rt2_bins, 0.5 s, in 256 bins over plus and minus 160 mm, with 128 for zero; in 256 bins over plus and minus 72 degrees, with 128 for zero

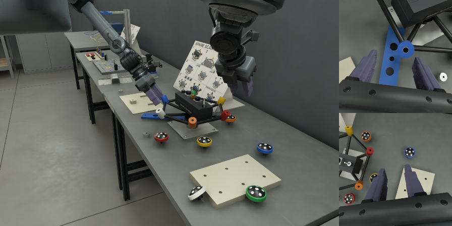R 530 -185 266, 51 26 -82, 45 -89 0, 36. L 425 235 94, 47 -40 -78, -57 -82 7, 72. Base. Camera 53 -768 531, 35 83 -43, 92 -39 0

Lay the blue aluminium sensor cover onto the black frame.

0 128 128 128 128 128 128 157 140 118 80 128 128 128 61 128 128 128
